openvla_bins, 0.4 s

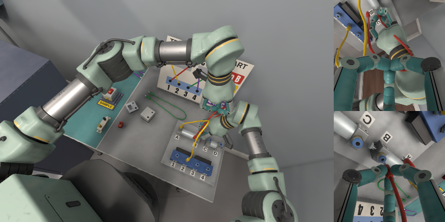R 167 102 709, -42 39 82, -90 -31 -31, 9, tips 0 -13 146, 10 5 146, -11 6 146. L 175 -4 523, 23 56 79, 38 -80 46, 0, tips 0 8 133, 7 -1 133, -8 -5 134. Base. Camera 765, 9 -47 -88

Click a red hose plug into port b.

128 128 128 128 128 128 0 128 128 128 128 129 128 128 128 128 127 128 130 128 128 128 0 128 128 128 128 128 128 128 128 128 128 128 128
